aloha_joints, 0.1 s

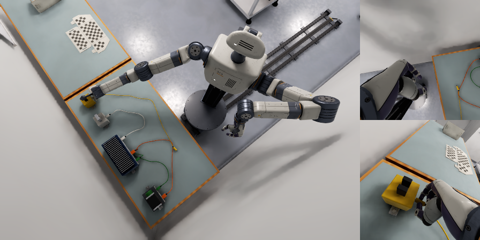R joints 58 47 -28 15 19 -64 94, 521 -777 34, 25 0 -97, -48 -87 -12, 0, tips 18 36 107, 18 57 109, 6 45 63, -10 43 56, -22 42 51. L joints 152 36 -121 122 120 -82 159, 419 126 406, 20 -47 -86, -14 -88 45, 13, tips 15 -27 124, 15 -67 126, 7 -43 74, -10 -40 66, -21 -39 59. Torso joints 769. Base. Camera 729 -51 1450, -24 -7 -97, -45 89 5
[2.651, 0.629, -2.107, 2.123, 2.094, -1.424, 2.774, 0.13, 0.015, -0.027, 0.124, 0.015, -0.067, 0.126, 0.007, -0.043, 0.074, -0.010, -0.040, 0.066, -0.021, -0.039, 0.059, 1.012, 0.825, -0.493, 0.263, 0.327, -1.122, 1.640, 0.00, 0.018, 0.036, 0.107, 0.018, 0.057, 0.109, 0.006, 0.045, 0.063, -0.010, 0.043, 0.056, -0.022, 0.042, 0.051, 0.769, 0.000, 0.000, 0.000]

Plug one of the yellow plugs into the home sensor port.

[2.653, 0.631, -2.107, 2.127, 2.093, -1.423, 2.776, 0.13, 0.016, -0.027, 0.124, 0.015, -0.066, 0.126, 0.006, -0.043, 0.073, -0.010, -0.040, 0.066, -0.021, -0.039, 0.059, 0.804, 0.915, -0.438, 0.568, 0.402, -1.237, 1.711, 0.00, 0.020, 0.050, 0.099, 0.022, 0.041, 0.098, 0.006, 0.045, 0.063, -0.010, 0.043, 0.056, -0.021, 0.042, 0.051, 0.770, 0.000, 0.000, 0.000]
